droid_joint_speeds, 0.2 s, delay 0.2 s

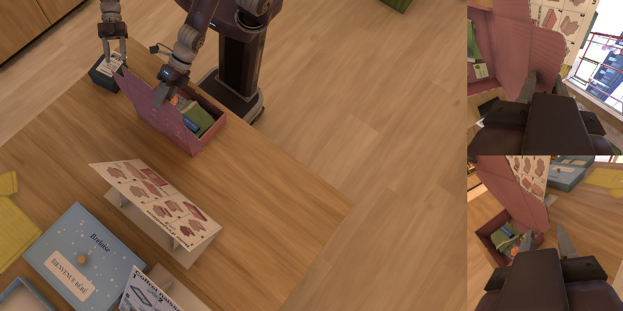R joints 13 31 29 119 -59 -64 2, 476 -107 234, 64 64 -42, 71 -70 0, 45. L joints 0 -2 37 106 -1 -6 91, 531 191 335, 71 0 -71, 71 1 71, 36. Torso joints 809. Base. Camera 864 704 1355, -31 -20 -93, -63 78 4

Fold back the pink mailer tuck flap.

[0.00, 0.00, 0.00, -0.01, 0.00, 0.00, 0.01, 0.52, 0.00, -0.05, 0.09, 0.12, -0.01, -0.16, 0.01, 0.69, -0.001, 0.000, 0.000, 0.00]
